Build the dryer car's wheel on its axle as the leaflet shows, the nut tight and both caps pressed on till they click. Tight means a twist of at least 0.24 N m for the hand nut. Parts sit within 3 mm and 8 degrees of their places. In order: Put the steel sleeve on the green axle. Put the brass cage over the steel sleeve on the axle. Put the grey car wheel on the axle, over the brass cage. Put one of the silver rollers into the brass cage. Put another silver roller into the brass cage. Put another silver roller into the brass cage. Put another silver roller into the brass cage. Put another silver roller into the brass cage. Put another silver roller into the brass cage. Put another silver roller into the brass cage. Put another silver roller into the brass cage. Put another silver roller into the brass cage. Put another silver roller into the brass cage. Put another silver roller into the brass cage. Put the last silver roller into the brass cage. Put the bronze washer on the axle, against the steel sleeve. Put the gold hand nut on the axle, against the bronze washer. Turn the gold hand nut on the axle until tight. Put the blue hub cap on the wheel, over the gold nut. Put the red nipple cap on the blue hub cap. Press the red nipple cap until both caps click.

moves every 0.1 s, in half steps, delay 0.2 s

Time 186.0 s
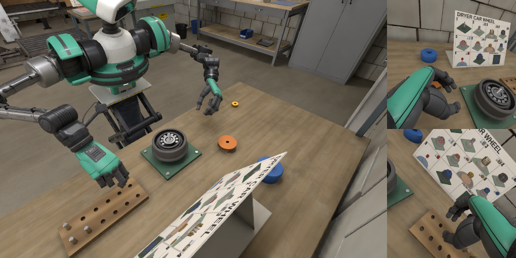C543 R440623324500600501586500448028t515526624i524568626m506568625r490541566l478540559e342582370 L511619409446567449431500572028t515475624i524432625m506432625r490459566l478460560e516611534

R432534401
R449552429
R468564456
R486560483
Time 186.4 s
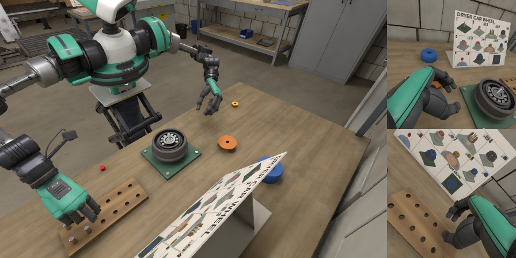C543 R427630305500600501586500448028t515526624i524568626m506568625r490541566l478540559e341583370 L511619409446567449431500572028t515475624i524432625m506432625r490459566l478460560e516611534

R495548494
R500526500
hold
hold
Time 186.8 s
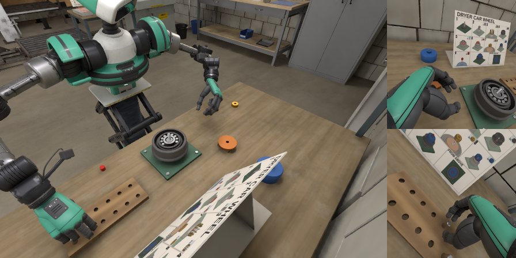C543 R425640302500600500586500448028t515526624i524568626m506568625r490541566l478540559e342585370 L511619409446567449431500572028t515475624i524432625m506432625r490459566l478460560e516611534

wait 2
R502500501t500504501i499494500m500495500
R503502499
R503502499t500504500i500493500m500495500
Rt500506500i500493500m500495500
